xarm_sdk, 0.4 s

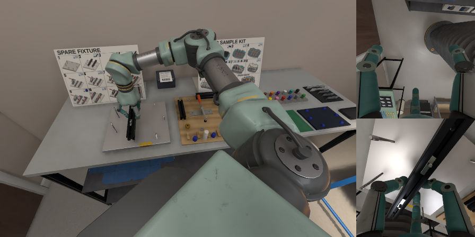R 548 -193 79, 1 4 -100, -54 -84 -4, 30, tips 0 -27 147, 14 13 143, -18 13 143. L 307 333 323, 0 0 -100, 0 -100 0, 142, tips 0 82 147, 71 -41 147, -71 -41 147. Base. Head -43 49. Camera 83 -52 553, 48 -45 -75, -68 -74 0
right.set_servo_cartesian([547.5, -193.1, 79.2, -177.5, 0.8, -32.8])
right.set_gripper_position(178)
right.move_thumb(0.0, -27.3, 146.9)
right.move_index(14.0, 13.0, 143.4)
right.move_middle(-17.9, 13.1, 143.2)
left.set_servo_cartesian([307.2, 333.1, 323.2, 179.9, 0.1, 0.1])
left.set_gripper_position(850)
left.move_thumb(0.0, 82.0, 146.6)
left.move_index(71.1, -41.0, 146.5)
left.move_middle(-71.1, -41.0, 146.5)
base.move(0.0, 0.0, 0.0)
head.move(-42.6, 48.8)

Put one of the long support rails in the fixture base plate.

right.set_servo_cartesian([547.1, -192.5, 64.6, -177.6, 0.8, -33.3])
right.set_gripper_position(87)
right.move_thumb(0.0, -10.6, 139.9)
right.move_index(11.8, 0.1, 139.4)
right.move_middle(-17.9, 4.1, 141.2)
left.set_servo_cartesian([307.1, 333.3, 323.2, 179.9, 0.0, 0.1])
base.move(0.0, 0.1, 0.0)
